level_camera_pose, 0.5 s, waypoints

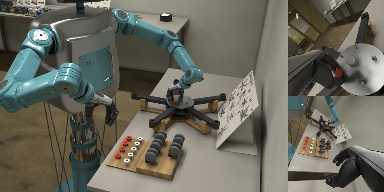R -130 572 908, 0 100 0, 78 0 62, 46, tips 15 16 125, 23 77 125, 6 77 126. L 183 832 1555, -1 100 -1, 78 0 -62, 18, tips 15 -27 124, 24 -61 126, 7 -59 125. Base. Camera 941, 1 46 89, 100 -2 0
R468643477500600500578500562046t500500500i500500500m500500500 L546708639499600499578500438018t500500500i500500500m500500500 B500500500

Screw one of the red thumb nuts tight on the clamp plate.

L547708639500600500546500411022t500501500i500497500m500497501
